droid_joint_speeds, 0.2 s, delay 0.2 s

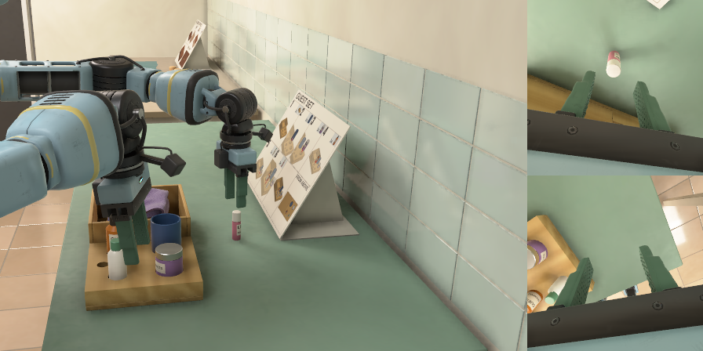R joints 118 43 -86 112 87 -93 77, 486 -184 980, 12 -1 -99, -14 -99 0, 59. L joints 114 23 -95 54 -88 85 -126, 655 217 904, 0 0 -100, 38 -92 0, 49. Torso joints 417. Base. Camera 598 -1041 1391, 9 94 -33, 100 -9 2

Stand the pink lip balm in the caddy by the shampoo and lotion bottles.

[0.09, 0.24, 0.03, -0.48, 0.23, -0.20, -0.71, 0.46, 0.02, 0.01, 0.00, 0.01, 0.00, 0.01, 0.01, 0.55, -0.005, 0.000, 0.000, 0.00]
